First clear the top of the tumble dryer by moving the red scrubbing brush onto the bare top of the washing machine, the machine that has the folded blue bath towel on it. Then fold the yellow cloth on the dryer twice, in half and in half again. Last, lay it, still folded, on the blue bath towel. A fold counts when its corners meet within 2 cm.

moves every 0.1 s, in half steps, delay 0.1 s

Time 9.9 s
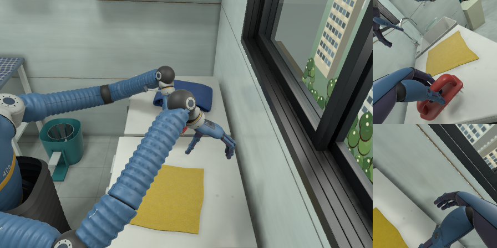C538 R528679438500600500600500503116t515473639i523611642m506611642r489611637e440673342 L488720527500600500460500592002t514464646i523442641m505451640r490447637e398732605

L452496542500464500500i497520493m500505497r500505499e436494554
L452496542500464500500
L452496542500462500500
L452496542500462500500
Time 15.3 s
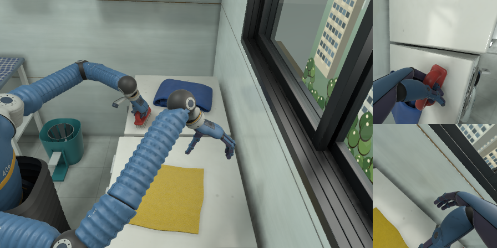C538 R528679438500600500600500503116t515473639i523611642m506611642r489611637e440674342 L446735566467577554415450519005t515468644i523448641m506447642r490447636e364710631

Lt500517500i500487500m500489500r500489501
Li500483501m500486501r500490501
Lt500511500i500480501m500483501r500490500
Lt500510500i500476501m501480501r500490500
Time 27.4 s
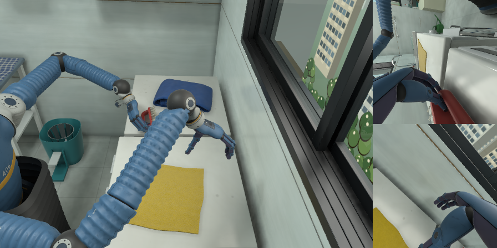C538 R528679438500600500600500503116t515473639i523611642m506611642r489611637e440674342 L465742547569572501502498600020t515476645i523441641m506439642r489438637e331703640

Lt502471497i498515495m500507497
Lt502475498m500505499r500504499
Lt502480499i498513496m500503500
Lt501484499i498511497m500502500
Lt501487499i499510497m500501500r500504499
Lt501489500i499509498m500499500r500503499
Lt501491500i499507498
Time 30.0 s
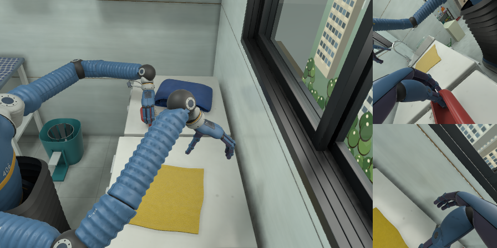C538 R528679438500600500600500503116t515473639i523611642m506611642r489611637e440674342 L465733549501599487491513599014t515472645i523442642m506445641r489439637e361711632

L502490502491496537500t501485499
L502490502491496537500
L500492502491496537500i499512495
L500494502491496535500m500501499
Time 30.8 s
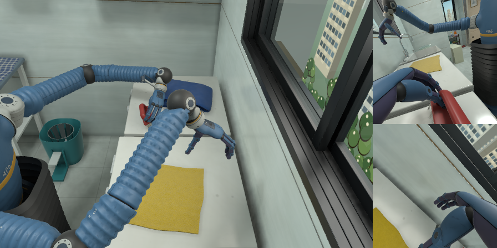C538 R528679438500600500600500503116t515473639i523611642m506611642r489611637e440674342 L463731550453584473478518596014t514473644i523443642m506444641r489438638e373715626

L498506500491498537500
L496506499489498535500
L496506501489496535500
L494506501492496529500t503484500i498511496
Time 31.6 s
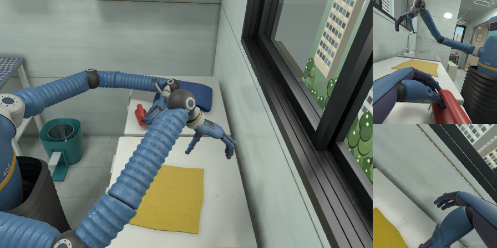C538 R528679438500600500600500503116t515473639i523611642m506611642r489611637e440674342 L461732551426555462467519593014t515473645i523442642m506444641r489439637e376720624

L498496498500500500500t502476498i497516493
Lt502479498
L498498498502500500500t502482499i498514495m499502500
L498502500506500503500t502483499i498513495
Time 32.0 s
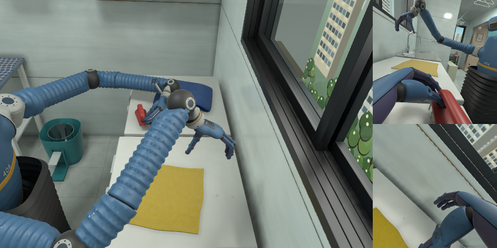C538 R528679438500600500600500503116t515473639i523611642m506611642r489611637e440674342 L461733551426556463467518593014t515472645i523442642m506445641r489439637e377720624

L496504499508500503500t502484499i498512495m500501499
L496506499508500503500t502485499
L498504500508500503500r501502500
L498504498508500503500t502486500
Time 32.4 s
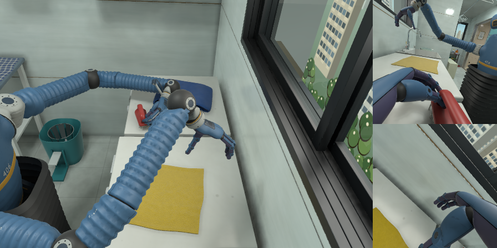C538 R528679438500600500600500503116t515473639i523611642m506611642r489611637e440674342 L460735551424555466467512594014t515473644i523442642m506444641r490439638e377719623

L498502498506500503500
Lm500501500r500503499
Lt502484499i498513495
Lt502480499i498514494r500504499
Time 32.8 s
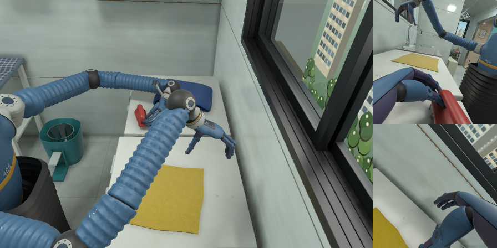C538 R528679438500600500600500503116t515473639i523611642m506611642r489611637e440674342 L460735551423555467467510594014t515473645i524442642m506445641r490440638e377719623

Li498515494m500502499
Lt501485499i498511495m500501499r500502499
Lt500495500i499504499m500501500r500501500
Lt500501500i499500500m500499500r500499500
Li500499500
Lt500501500m500498500r500499500
Lt500501500i500499500r500498500
Lt500503500i500497500m500497500r500496500
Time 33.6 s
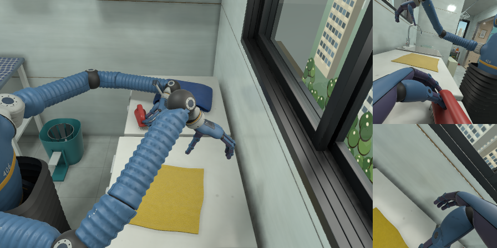C538 R528679438500600500600500503116t515473639i523611642m506611642r489611637e440674342 L460735551423555467467510594018t515475645i523440642m506443641r489438638e377719623

Lt500508500i500494500m500493501r500494500
Lt500511500i500491500m500490501r500492500
Lt500511500i500491500m500489501r500491500
Lt500507499r500495500
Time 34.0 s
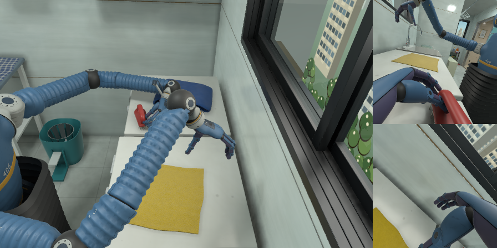C538 R528679438500600500600500503116t515473639i523611642m506611642r489611637e440674342 L460735551423555467467510594040t515486645i523431643m506432642r489428638e377719623

Lm500496500r500499500
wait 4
L500494498
L510486503
L521478509e528492485
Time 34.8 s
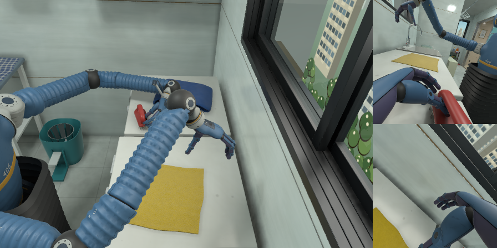C538 R528679438500600500600500503116t515473639i523611642m506611642r489611637e440674342 L461735551423555467467510594045t515489644i523428642m506428642r489427638e378719623

L527474510
L527472508502500498500
L520470505505494495500
L512466500506488489500
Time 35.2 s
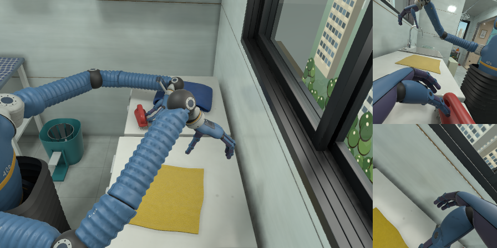C538 R528679438500600500600500503116t515473639i523611642m506611642r489611637e440674342 L467730554425557466465509593045t515489644i523428642m506428642r489427638e382717621

L503462494508484483500
L495458491511480479500
L494458487513478477500
L492462487513476477500
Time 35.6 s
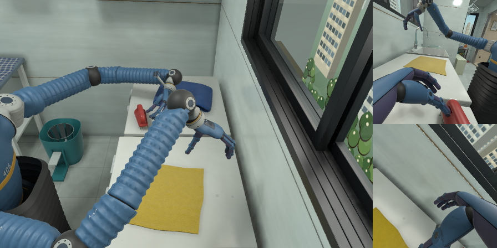C538 R528679438500600500600500503116t515473639i523611642m506611642r489611637e440674342 L468724553436567462456508589045t515489644i523428642m506428642r489427638e376712625

L494462487511478477500
L493462489511478477500
L493470489509482481500
L493478491506488487500
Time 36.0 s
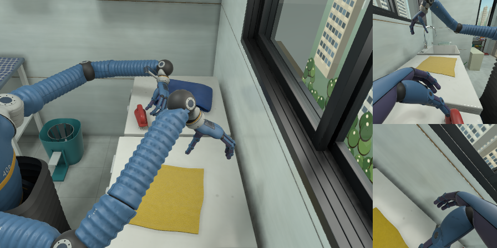C538 R528679438500600500600500503116t515473639i523611642m506611642r489611637e440674342 L468717550455580460442508581045t515489644i523428642m506428642r489427638e368708629

L497488496503494494500
hold
hold
hold
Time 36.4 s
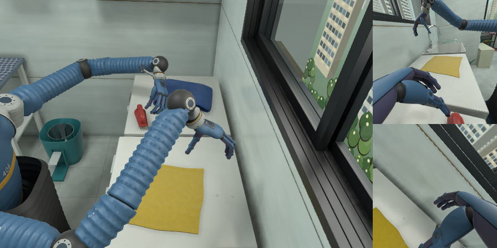C538 R528679438500600500600500503116t515473639i523611642m506611642r489611637e440674342 L468716550458581460440509580045t515489644i523428642m506428642r489427638e367707630

hold
Lt499502500i499498500m500501500
Lt499510501i498489502m499511495r500507497
Lt500523499i496475502m499528475r500525483
Lt501528497i495468500m500533454r501540456
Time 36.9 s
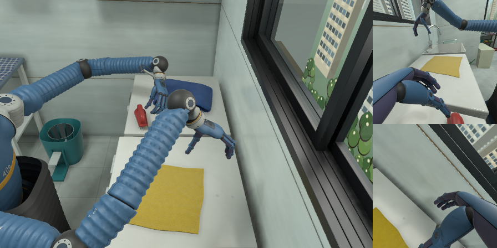C538 R528679438500600500600500503116t515473639i523611642m506611642r489611637e440674342 L468716550458581460441509580052t514495645i522420644m506437638r489433635e367707630

Lt501525495i494475498m501521451r502531448
Lt500517495m502508469r502512457
hold
Lm500501496r500499491
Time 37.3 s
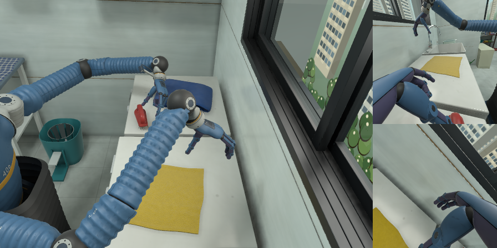C538 R528679438500600500600500503116t515473639i523611642m506611642r489611637e440674342 L468716550458581460441509580082t515525640i515390643m507466583r491469575e367707630

Li500499499
Rm500499500
Ri497500500m499482499r500490501
Ri495500500m498446483r499454493
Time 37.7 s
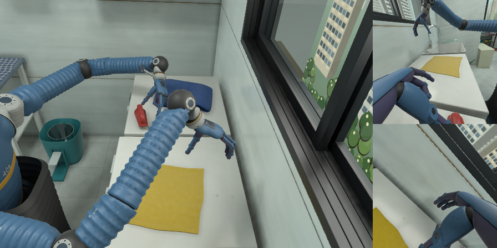C538 R528679438500600500600500503116t515473639i522611642m506605642r489609638e440674342 L468716550458581460441509580084t515527639i515389642m506466581r491469571e367707630

Ri493500500m500433457r500431467
Rm502451444r502439441
Rm502481466r502471450
hold
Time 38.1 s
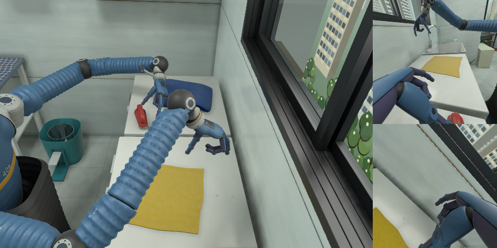C538 R528679438500600500600500503085t515473639i515611642m506535587r491531579e440674342 L468716550458581460441509580084t515527639i515389642m506466581r491469571e367707630

Rm500499494r501499492
Rr500500494
R490500497t500504501i500496500r500500495 L497496492502498498500t500497501i500504500
R479506493t500507502i500493500 L494496481504494497500t500494502i500508500e498492502
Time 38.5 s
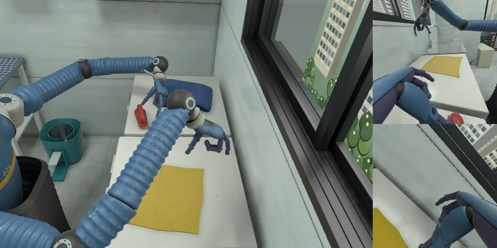C538 R527680438500600500600500503081t515475639i515608642m506534581r491531571e440674341 L468716549459582460440509579081t515525639i515392642m506466581r491469571e367707630

R461514487500502500500t500510502i500491500 L490496466509488495500t500491502i500510500
R444522483500504500500t500510502i500490500 L486494454513484496500t500490501i500510500
R432528481500504500500t500509503i500490500 L483496443515482494500t500491503i500510500
R428534481500504500500t500510501i500490500 L484498439515480492500t500491502i500510500
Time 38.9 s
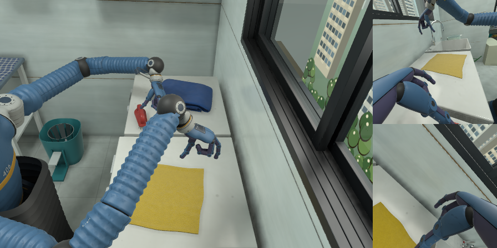C538 R516685435501600500600499500062t515488643i515595642m506534581r491531571e437677333 L466717539466587464431504573062t515513643i515406642m506466581r491469571e365705631

R426534480500504502500t500511500i500490500 L484498437515478492500t500489500i500510500
R424534482502504502500t500510498i500490500 L484498437515478492500t500489498i500510500
R424534480502504502500i500490500 L484498435515478492500t500500498i500511500
R424534480500504502500i500489500 L482498433515478492500t500500499i500511500e519488492
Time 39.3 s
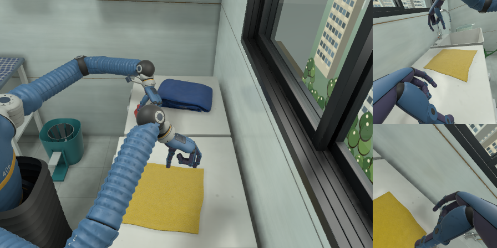C538 R502692431500600500600500498047t515496644i515583642m506534581r491531571e433682323 L464717528475591468422500562048t515505645i515418642m506466581r491469571e365703631

R424532480500506502500t500505499i500489500 L482498433517478492500t500495498i500511500e523484491
R422534480t500506501i500489500 L482496435517478492500t500491500i500510500
R422532482500504500500t500508501i500495500 L484496435515478492500t500492501i500504500
R424536480500504500500t500510501i500496500 L484500435515478492500t500492501i500504500
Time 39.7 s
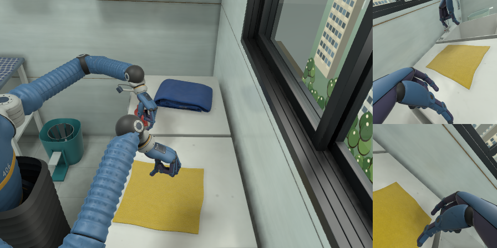C538 R486700427501600500600499494033t516504643i515570642m506534581r491531571e428685315 L461718515484596476413498549036t515499643i515430642m506466581r491469571e371699628

R426534480500504502500t499511501 L484498435517478492500t500490501
R424534480500504502500t499502500i500496499m500500499r500500499 L484498433517478494500t499489501
R424534480500504502500t499502501i500495499m501499496r500501497 L484498435517478494500t499498501i500502500m500500499e563480464
R424534482500504502500t499503500i499500500m500499500r500501500 L484500439517478492500t499497500i500504499m500501497r500499497
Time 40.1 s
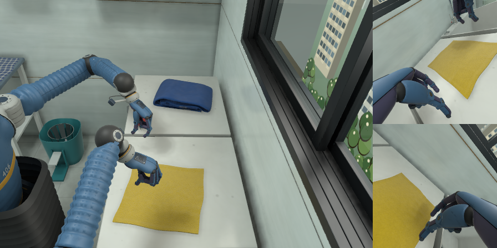C538 R471708423501600500600499491025t516510644i515565641m506535580r491531569e423689308 L459718502492599485406497534026t516490644i515433642m506465580r491469571e383696622

R424534480500506502500t499502500i500501500r500500501e474492468 L485502448517478492500t499497500i499500500m500501500r500499500
R426538482500506500500t499504500i500498500m500499498r500500499e474486470 L488506456515478492500r500500501
R434540483500506500500t499502500i500501501m500499500r500500501 L489508460515480492500t499495500i500498501
R441548486t499501500i500501500r500500501 L489518458513484494500t499497500i501503499m500501499r500500499
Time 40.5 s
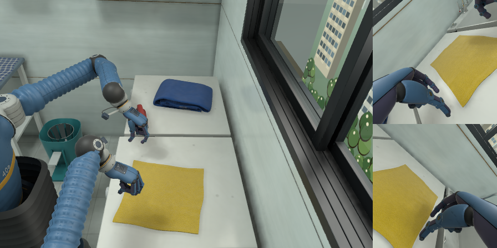C538 R456716420501600500599499487023t516513644i515565642m506535580r491532569e418688302 L457720493499600496402499518024t516488644i515433642m506465580r491468570e394693614

R455550488500502502500t499504500i500498499m501499499r500500499 L491528459510490497500t499499500i501500500m500501500r500501500
R465554491t499503500i500501500m501499500r500499500 L492540465t499499500r500500501
R476556495r500500501 L493548475t499497500i499498501r500500501
R484554496 L494550485t499497500e509524493
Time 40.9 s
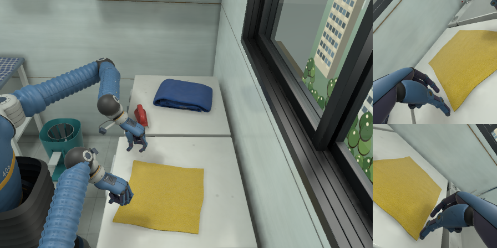C538 R449728418500600500599500486022t516514644i515567642m507536580r491531570e416694299 L456728486500600500401500514023t516487644i515433642m506464580r491469571e402696608

R492548499 L495546493
R494544499 L498540498
R498530500 L498528500
R498514500 L498512500
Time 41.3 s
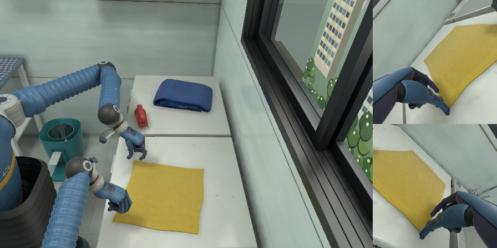C538 R448738417500600500599500486023t516514644i515567642m507536580r491532571e415699298 L456738485500600500401500514023t516486644i515433642m506464580r491469571e402700608

L498500500
hold
hold
hold
hold
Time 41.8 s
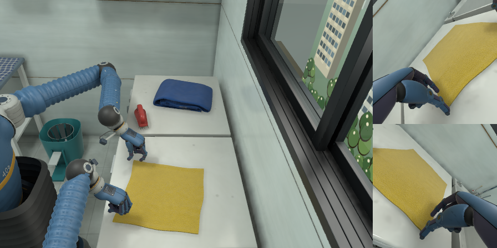C538 R448738417500600500599500486023t516514644i515567642m507536580r491532571e415699298 L456738485500600500401500514023t516486644i515433642m506464580r491469571e402700608

R498494500 L498498502
hold
hold
R498496500
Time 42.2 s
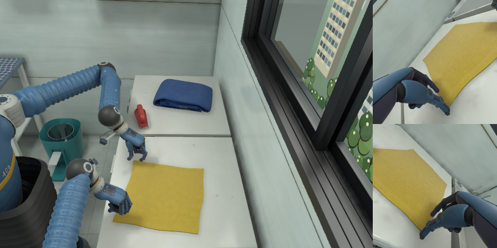C538 R448738417500600500599500486023t516514644i515567642m507536580r491532571e415699298 L456738486500600500401500514023t516486644i515433642m506464580r491469571e402700608

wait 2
R496508499 L498506500
R496518499 L496518499
R496524498 L496524499
R496524498 L496522499
